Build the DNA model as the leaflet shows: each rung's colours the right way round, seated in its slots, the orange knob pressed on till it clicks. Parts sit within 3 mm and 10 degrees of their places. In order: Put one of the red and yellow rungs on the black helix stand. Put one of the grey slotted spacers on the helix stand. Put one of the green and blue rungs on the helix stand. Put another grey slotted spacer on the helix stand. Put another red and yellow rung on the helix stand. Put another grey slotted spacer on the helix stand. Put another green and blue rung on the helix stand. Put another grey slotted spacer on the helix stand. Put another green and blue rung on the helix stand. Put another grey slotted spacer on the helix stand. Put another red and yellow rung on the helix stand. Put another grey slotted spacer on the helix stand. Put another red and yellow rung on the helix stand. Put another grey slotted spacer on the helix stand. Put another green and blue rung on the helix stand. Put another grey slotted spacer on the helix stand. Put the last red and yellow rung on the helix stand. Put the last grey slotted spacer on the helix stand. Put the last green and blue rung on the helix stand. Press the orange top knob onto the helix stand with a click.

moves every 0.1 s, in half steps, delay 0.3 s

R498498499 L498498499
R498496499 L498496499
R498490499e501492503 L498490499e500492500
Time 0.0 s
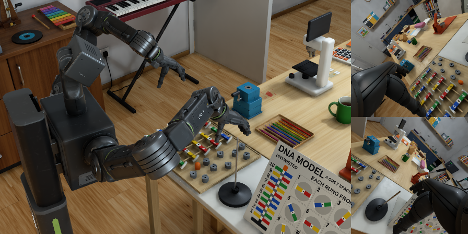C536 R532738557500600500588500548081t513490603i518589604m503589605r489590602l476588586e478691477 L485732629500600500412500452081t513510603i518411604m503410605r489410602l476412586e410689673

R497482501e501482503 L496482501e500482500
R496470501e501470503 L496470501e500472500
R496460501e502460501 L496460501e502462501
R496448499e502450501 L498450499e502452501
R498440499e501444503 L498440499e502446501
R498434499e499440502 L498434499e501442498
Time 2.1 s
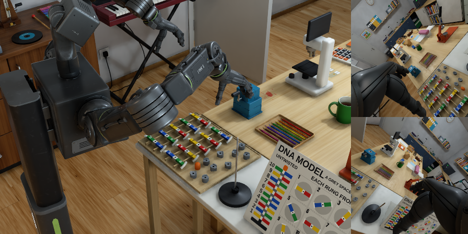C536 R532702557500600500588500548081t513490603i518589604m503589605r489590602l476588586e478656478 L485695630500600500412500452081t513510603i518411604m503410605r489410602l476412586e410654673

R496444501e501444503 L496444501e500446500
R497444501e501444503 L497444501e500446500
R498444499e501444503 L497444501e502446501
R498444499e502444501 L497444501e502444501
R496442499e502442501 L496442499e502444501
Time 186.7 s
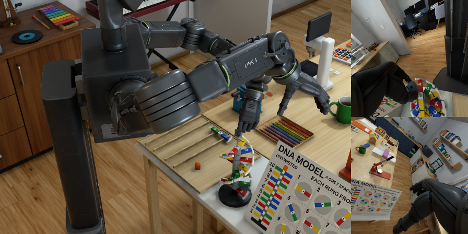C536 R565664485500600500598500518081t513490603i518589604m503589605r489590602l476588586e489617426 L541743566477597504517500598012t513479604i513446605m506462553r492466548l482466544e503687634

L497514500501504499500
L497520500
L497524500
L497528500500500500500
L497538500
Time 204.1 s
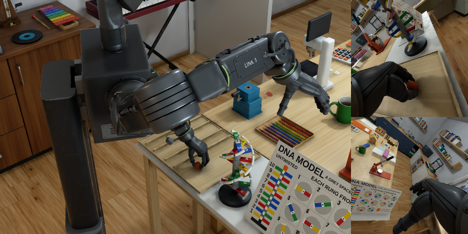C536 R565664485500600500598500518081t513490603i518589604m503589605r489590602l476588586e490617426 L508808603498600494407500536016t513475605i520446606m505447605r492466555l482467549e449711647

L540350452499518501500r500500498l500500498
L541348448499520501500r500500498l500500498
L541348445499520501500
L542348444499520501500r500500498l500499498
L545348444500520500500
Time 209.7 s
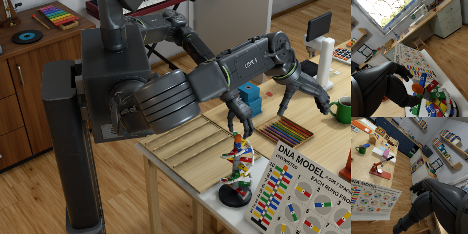C536 R566664485500600500598500518081t513490603i518589604m503589605r489590602l476588586e489617426 L541744568499600492425505565045t512489605i520432606m506433605r491466553l481467547e485685649

L435448615r500501501l500500501
L443460598l500500501
L463476562
L481488532
L493496510500502503500
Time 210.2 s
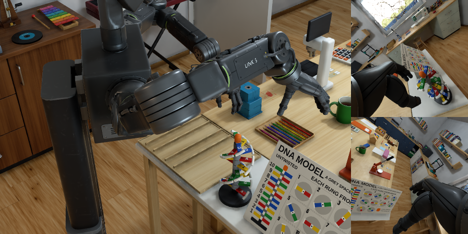C536 R565664485500600500598500518081t513490603i518589604m503589605r489590602l476588586e489617426 L531729586500600492425505565047t512491605i520431606m506431605r492466555l482466549e468673660

hold
hold
hold
hold
hold
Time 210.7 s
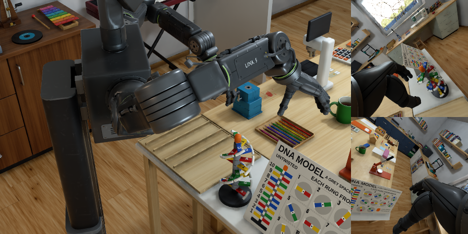C536 R566665485500600500598500518081t513490603i518589604m503589605r489590602l476588586e490617426 L528727591499600492425504566047t512491605i520431606m506431605r492467555l482466549e459670662

hold
hold
hold
hold
hold
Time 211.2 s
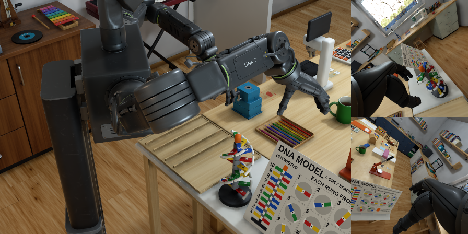C536 R565664485500600500598500518081t513490603i518589604m503589605r489590602l476588586e490617426 L528727592499600492425504566047t512491605i520431606m506431605r492467555l482466549e459670662

hold
hold
hold
hold
hold
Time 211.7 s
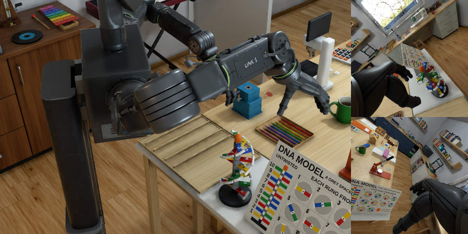C536 R565664485500600500598500518081t513490603i518589604m503589605r489590602l476588586e490617426 L528727592499600492425504566047t512491605i520431606m506431605r492467555l482466549e459670662

done
